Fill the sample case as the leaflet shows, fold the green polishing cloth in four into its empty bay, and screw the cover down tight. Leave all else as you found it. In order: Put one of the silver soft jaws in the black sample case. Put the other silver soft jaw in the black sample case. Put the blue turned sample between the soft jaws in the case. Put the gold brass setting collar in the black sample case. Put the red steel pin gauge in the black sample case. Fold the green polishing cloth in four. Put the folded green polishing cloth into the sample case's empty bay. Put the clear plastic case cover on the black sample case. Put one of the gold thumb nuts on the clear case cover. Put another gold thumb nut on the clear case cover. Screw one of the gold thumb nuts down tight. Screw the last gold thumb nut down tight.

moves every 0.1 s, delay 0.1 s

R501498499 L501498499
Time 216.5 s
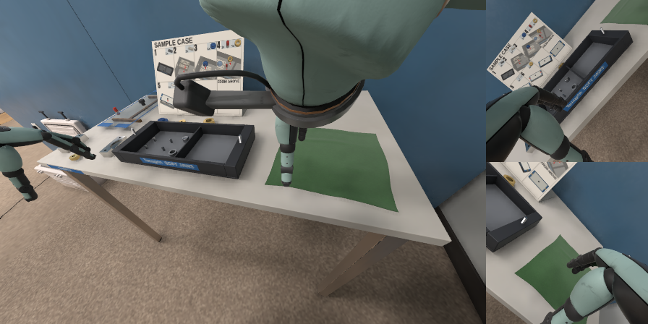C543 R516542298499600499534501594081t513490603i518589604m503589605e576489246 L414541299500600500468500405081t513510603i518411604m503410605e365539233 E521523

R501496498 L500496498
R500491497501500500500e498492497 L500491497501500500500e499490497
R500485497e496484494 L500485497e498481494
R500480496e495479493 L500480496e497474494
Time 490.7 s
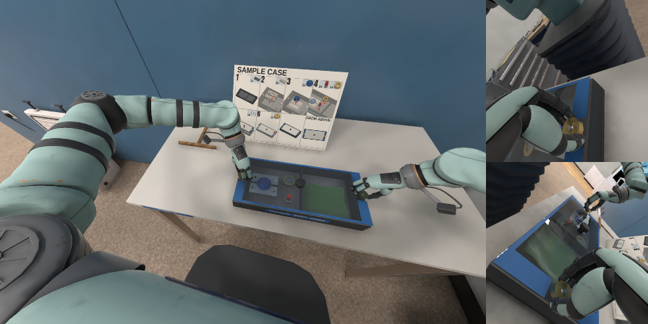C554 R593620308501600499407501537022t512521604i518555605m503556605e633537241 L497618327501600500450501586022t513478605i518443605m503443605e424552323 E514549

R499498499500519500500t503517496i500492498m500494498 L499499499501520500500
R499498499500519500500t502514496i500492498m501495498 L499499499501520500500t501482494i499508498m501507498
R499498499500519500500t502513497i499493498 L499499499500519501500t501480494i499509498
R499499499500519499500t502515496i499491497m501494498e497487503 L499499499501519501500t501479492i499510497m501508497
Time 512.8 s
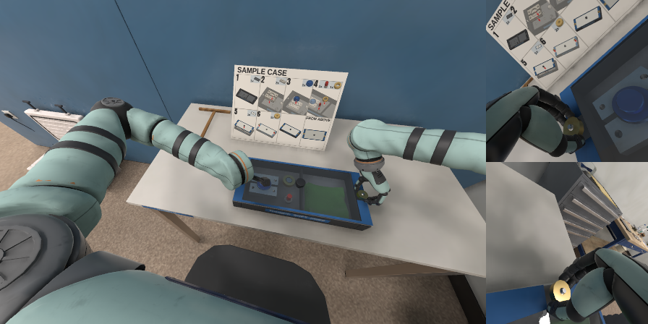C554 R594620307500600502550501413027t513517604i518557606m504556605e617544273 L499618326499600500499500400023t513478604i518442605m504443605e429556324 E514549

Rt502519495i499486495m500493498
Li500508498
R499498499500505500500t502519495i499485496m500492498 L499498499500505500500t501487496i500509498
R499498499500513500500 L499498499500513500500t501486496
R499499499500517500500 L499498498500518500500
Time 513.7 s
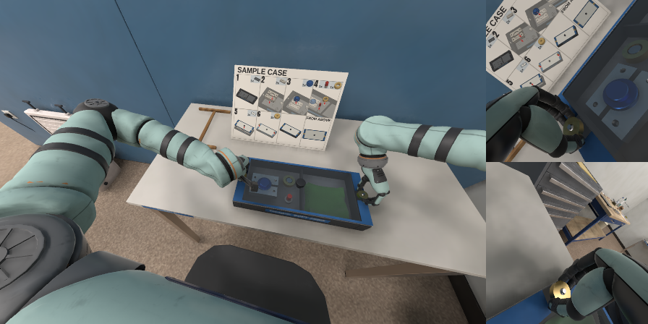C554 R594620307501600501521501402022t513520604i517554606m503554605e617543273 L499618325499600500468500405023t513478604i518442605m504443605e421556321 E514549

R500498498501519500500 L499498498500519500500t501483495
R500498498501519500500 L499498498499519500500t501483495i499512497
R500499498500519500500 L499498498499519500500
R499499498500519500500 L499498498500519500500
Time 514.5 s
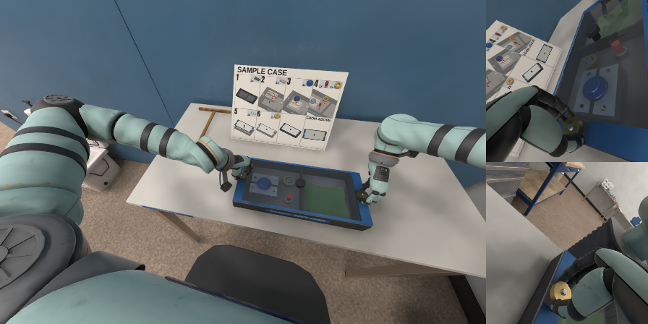C554 R593620307501600500463501407022t510519604i518554606m503555605e620542269 L498618325499600501421500439022t514477604i517442605m503443605e409550317 E514549

R498498498500519500500t507520494i499487495 L499498498499519500500
R498498499500519500500 L499498498500519500500
R499498499500519500500 L499498498500519500500
R499498498500519500500 L498498497499519500500e510480504
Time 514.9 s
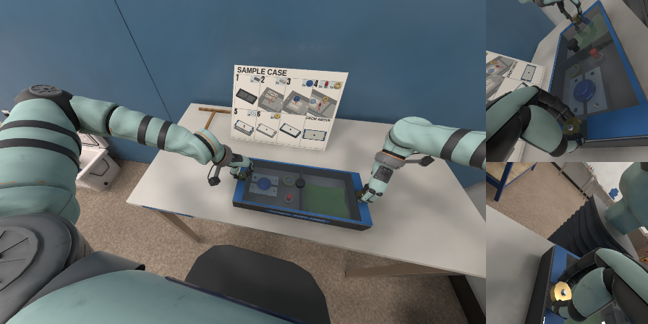C554 R593620307502600500438501422023t509519604i518554605m504555605e623542265 L497618325499600501406500465022t514477604i517442605m503442605e409545316 E514549

R499498498501520500500t509520494 L498499498499519500500
R499498499501520500500e505497492 L499499498500519501500
R499498499500519500500 L498498498500519501500t499484495m501508497
R498498501500519500500t499515496i500490497m500490497 L498499500500519500500
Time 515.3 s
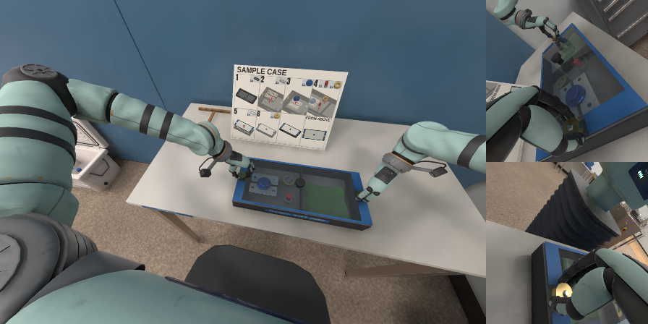C554 R593620307502600500417502444018t516523603i517551605m504556605e626541260 L497618326500600500400500493022t515477604i517443605m503442605e412536318 E514549

R498498502501519500500t497514496i500489496m500488496e507506487 L498499500500520500500
R498498503501519500500t495511497m500487496 L498498500500520500500t497484495
R498498503501519500500t495513496i499492497m500487495 L498498500500520500500
R499498502500519500500t497510496i499494498m500491497 L498499500500520500500t495485495
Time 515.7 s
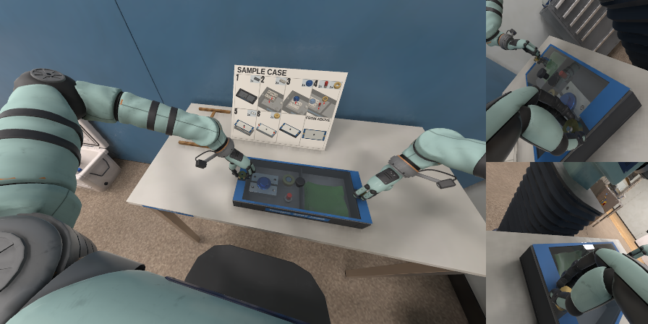C553 R593620307502600499405502470005t518531602i518544602m503554605e629542254 L497618326500600501403500523020t517476604i517444605m503442605e413540320 E514549

R500498502500520500500 L498499501500519500500
R500498501501520500500t498509497i500495498m500491497 L499499501500519500500t493485495i500510497m501509497
R500498501501519500500i500493498m501490497 L499499501500520501500
R501498501500519500500m501489497 L500499502500520501500
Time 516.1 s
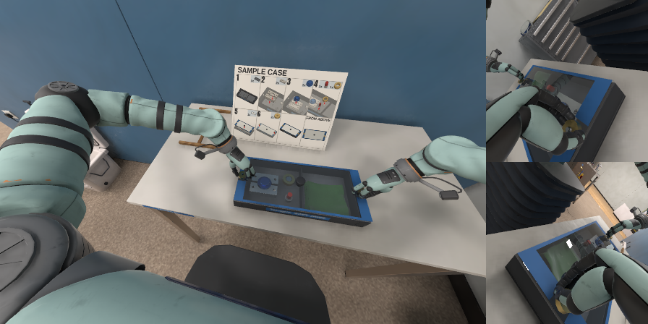C553 R593620308502600499400502499001t516535601i517543603m503553605e632541248 L497618326500600500413500550019t517475604i517444605m503442605e416546321 E514549

R502499502500519500500t499509497i499492497 L500499502500519500500t492488495m501510496
R502500502501519500500i499491497m500488496e502493491 L500498502501519500500
R502500501501519500500t499510496 L501498502501519501500t491489496i500505498m501510496
R503500501501519500500t499510496i500491496m499488495 L502498502501519501500t492488496i500504499m501513496
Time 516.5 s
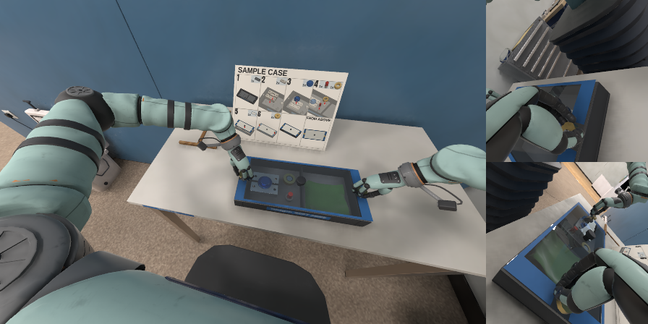C553 R593620309501600499404501528000t516535602i516543604m504552606e634538244 L497618327501600500432501573013t516472603i518450603m503442605e421549323 E514549

R503500500500519500500t500511496i500490496 L502498502501519501500t499486496i500505499m501510498e519499506
R503499499500519500500t500511496 L502498501501519501500
R504499500501520500500m500489496 L502499501500519501500t500488495i500504499m500510497
R504499500501520500500i501489495m501489496 L502499501500520501500i500504499m500510497
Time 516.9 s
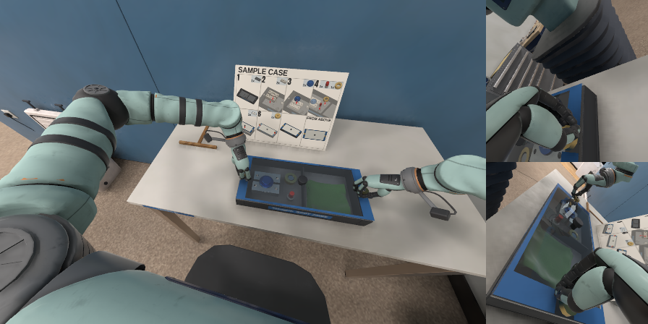C553 R593620308500600498416501554000t515535602i516543604m503550606e634536239 L497618327500600500456500590002t516465601i518455602m504445605e428549324 E514549

R504500500500519499500 L502499501501519501500t498491496
R504500499500519499500e496485504 L502499501501519501500t498492497i499505498
R504500499500520500500t500511495i499489495m500488495e496485504 L502499501501519501500i499506498m501509497
R504500499500520500500i498489495e498493501 L502499500501519501500t498492497i499507498
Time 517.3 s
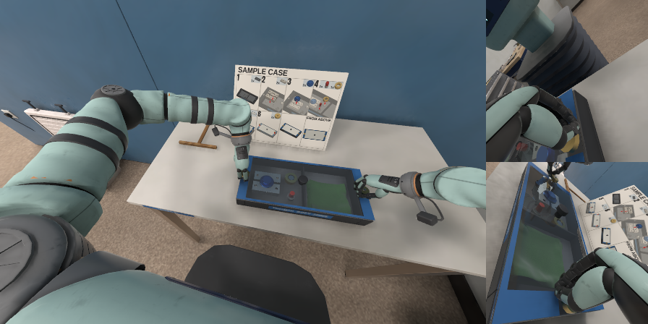C553 R593620309500600499436501577000t514536602i518542604m505550607e634531239 L497618328500600499485501599000t517462600i518454603m503448605e435550326 E514549

R504500498500519500500 L502499500501519501500
R505500498500519499500m499488495 L503499500501519501500t498492497i500508497m500507498
R506500498500520499500t503510496 L503499500501519501500t498492497i500509497
R507500499501520499500t503510496i499489495 L502498500501519501500t498492497m500506498
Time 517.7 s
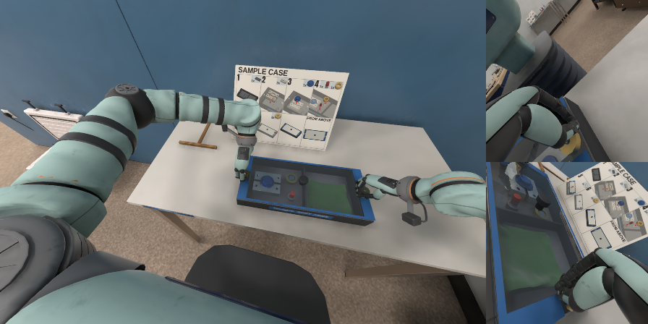C554 R593620308499600498460501592000t512537601i518542604m505549606e634531236 L498618327500600499514501599000t517461601i517453604m504452604e441550326 E514549

R507500500501520499500 L502498500501519501500t499491496m500505498
R507499500501520499500t503510496i499488495 L502499500501519501500i499510496m500505498
R506499499501520499500 L501499500501519500500t500490496
R506500499500520499500t503511496m500493497 L501499500501519500500e512496500
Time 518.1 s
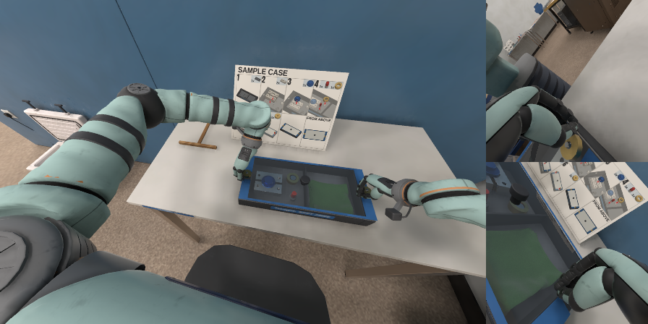C554 R593620308498600499489501599000t512538601i518541605m504544605e635535235 L498618328500600499542501591000t515461601i518454604m504456603e447550327 E514549

R505500499500520499500i501487494 L502498499501519501500i499510496
R505500499500520499500t504512495m500494497 L502498498500519501500i499511496
R503501499500519499500t504513494i501487494m500496498 L502499498500519500500t500490495m500502499
R502502500500519499500i498488495 L501499500500519500500
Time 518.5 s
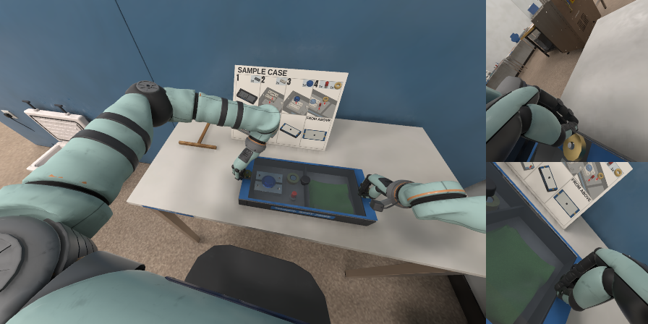C553 R594619308498600500519501598000t512537602i518540605m504540603e635538238 L498618328500600500567500574000t514460601i519454605m504458603e451549327 E514549

R502502500500519499500 L501499500500519500500t498506504i499501501m500498503
R502502499500514499500i500487494e498503512 L501498499501513500500t498504504i498504501m500500503
R502502498500507500500 L501498499501506500500t498504503
Rt503514494m501497499 Lt499499499i499508497m500502499
